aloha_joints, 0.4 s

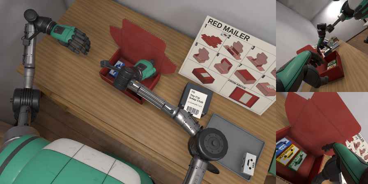R joints 97 10 -84 92 45 -99 82, 549 53 132, 4 -12 -99, 99 -13 5, 96, tips 15 -11 123, 24 105 125, 6 105 125, -10 40 66, -22 39 59. L joints 55 38 4 59 104 -114 -76, 530 336 151, 2 -59 -81, -3 81 -59, 44, tips 15 -18 124, 21 -76 125, 4 -77 126, -13 -77 121, -27 -79 109. Torso joints 181. Base. Camera 200 -77 960, 31 13 -94, 43 -90 2
[0.965, 0.658, 0.073, 1.035, 1.810, -1.994, -1.333, 0.46, 0.015, -0.018, 0.124, 0.021, -0.076, 0.125, 0.004, -0.077, 0.126, -0.013, -0.077, 0.121, -0.027, -0.079, 0.109, 1.694, 0.178, -1.462, 1.613, 0.782, -1.729, 1.430, 1.00, 0.015, -0.011, 0.123, 0.024, 0.105, 0.125, 0.006, 0.105, 0.125, -0.010, 0.040, 0.066, -0.022, 0.039, 0.059, 0.181, 0.000, 0.000, 0.000]

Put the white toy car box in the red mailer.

[0.964, 0.658, 0.073, 1.038, 1.811, -1.994, -1.330, 0.46, 0.015, -0.017, 0.124, 0.021, -0.076, 0.125, 0.004, -0.077, 0.125, -0.013, -0.076, 0.121, -0.027, -0.079, 0.109, 1.719, 0.504, -1.445, 1.894, 0.854, -1.739, 1.327, 0.99, 0.015, -0.012, 0.123, 0.024, 0.105, 0.125, 0.006, 0.106, 0.125, -0.010, 0.040, 0.065, -0.021, 0.039, 0.059, 0.181, 0.000, 0.000, 0.000]
